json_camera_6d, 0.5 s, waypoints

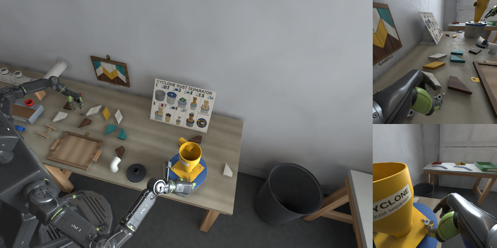R 8 294 1163, 19 4 98, 94 27 -20, 22, tips 15 21 124, 15 72 126, 6 43 74, -10 40 66, -21 39 59. L -760 -113 1585, 11 94 34, -96 19 -22, 15, tips 15 -26 125, 15 -68 125, 7 -43 75, -10 -40 66, -21 -40 59. Base. Camera 1314, 7 -60 -80
{"right": {"position": [0.008, 0.294, 1.163], "rotation": [0.269, -0.963, -0.011, 0.944, 0.266, -0.196], "gripper": 0.022, "thumb": [0.015, 0.021, 0.124], "index": [0.015, 0.072, 0.126], "middle": [0.006, 0.043, 0.074], "ring": [-0.010, 0.040, 0.066], "little": [-0.021, 0.039, 0.059]}, "left": {"position": [-0.760, -0.113, 1.585], "rotation": [0.272, 0.299, -0.914, -0.956, 0.190, -0.223], "gripper": 0.015, "thumb": [0.015, -0.026, 0.125], "index": [0.015, -0.068, 0.125], "middle": [0.007, -0.043, 0.075], "ring": [-0.010, -0.040, 0.066], "little": [-0.021, -0.040, 0.059]}, "base": [0.000, 0.000, 0.000]}

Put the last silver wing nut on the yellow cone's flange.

{"right": {"position": [0.009, 0.294, 1.164], "rotation": [0.269, -0.963, -0.012, 0.944, 0.266, -0.195], "gripper": 0.022, "thumb": [0.015, 0.021, 0.124], "index": [0.015, 0.073, 0.125], "middle": [0.006, 0.044, 0.074], "ring": [-0.010, 0.040, 0.066], "little": [-0.021, 0.039, 0.059]}, "left": {"position": [-0.754, -0.087, 1.621], "rotation": [0.272, 0.300, -0.914, -0.957, 0.189, -0.222], "gripper": 0.015, "thumb": [0.015, -0.026, 0.125], "index": [0.015, -0.068, 0.125], "middle": [0.006, -0.044, 0.074], "ring": [-0.010, -0.040, 0.066], "little": [-0.022, -0.040, 0.059]}, "base": [0.000, 0.000, 0.000]}
